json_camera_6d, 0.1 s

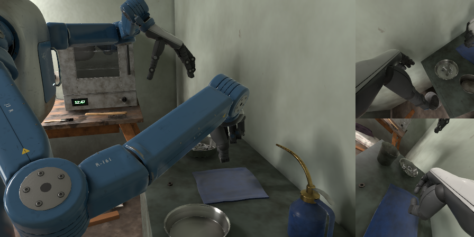R 138 115 915, 17 90 41, 2 -42 91, 6, tips 24 47 155, 25 86 157, 9 62 105, -14 57 94, -30 56 84. L -27 -173 1170, 2 95 30, -98 8 -18, 136, tips 21 15 175, 30 -149 177, 6 -149 178, -18 -150 173, -40 -147 146. Camera 471, -2 -95 -30
{"right": {"position": [0.138, 0.115, 0.915], "rotation": [-0.985, 0.144, 0.091, 0.022, -0.422, 0.906], "gripper": 0.006, "thumb": [0.024, 0.047, 0.155], "index": [0.025, 0.086, 0.157], "middle": [0.009, 0.062, 0.105], "ring": [-0.014, 0.057, 0.094], "little": [-0.030, 0.056, 0.084]}, "left": {"position": [-0.027, -0.173, 1.170], "rotation": [0.192, 0.290, -0.937, -0.981, 0.078, -0.177], "gripper": 0.136, "thumb": [0.021, 0.015, 0.175], "index": [0.030, -0.149, 0.177], "middle": [0.006, -0.149, 0.178], "ring": [-0.018, -0.150, 0.173], "little": [-0.040, -0.147, 0.146]}}

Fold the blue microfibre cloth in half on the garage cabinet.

{"right": {"position": [0.153, 0.138, 0.866], "rotation": [-0.975, 0.219, -0.046, -0.137, -0.421, 0.897], "gripper": 0.005, "thumb": [0.024, 0.048, 0.155], "index": [0.025, 0.085, 0.157], "middle": [0.008, 0.062, 0.105], "ring": [-0.014, 0.057, 0.093], "little": [-0.030, 0.056, 0.084]}, "left": {"position": [-0.027, -0.173, 1.170], "rotation": [0.192, 0.291, -0.937, -0.981, 0.079, -0.176], "gripper": 0.136, "thumb": [0.021, 0.015, 0.175], "index": [0.030, -0.149, 0.177], "middle": [0.006, -0.149, 0.178], "ring": [-0.018, -0.150, 0.173], "little": [-0.040, -0.147, 0.146]}}
